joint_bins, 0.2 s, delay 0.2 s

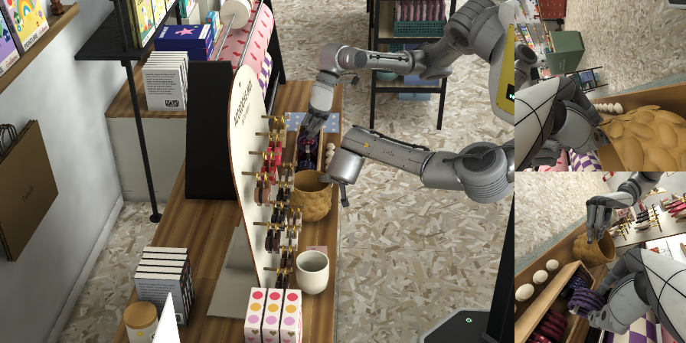R joints -33 39 36 132 70 -69 -58, 331 -567 143, 30 -30 -91, 70 72 -1, 15, tips 15 28 134, 17 70 135, 7 47 74, -11 45 65. L joints 70 -13 -77 61 112 -47 -139, 406 -418 93, 11 -81 -58, 98 2 17, 0, tips 17 -39 134, 18 -54 135, 7 -49 68, -12 -47 60. Torso joints 905. Camera 1417 676 1140, -48 -67 -56, -79 61 -6

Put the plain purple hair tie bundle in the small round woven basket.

132 133 126 129 128 124 134 0 128 128 128 128 128 128 128 128 128 128 128 128 128 128 128 128 128 128 128 1 128 128 128 128 128 128 128 128 128 128 128 128 128
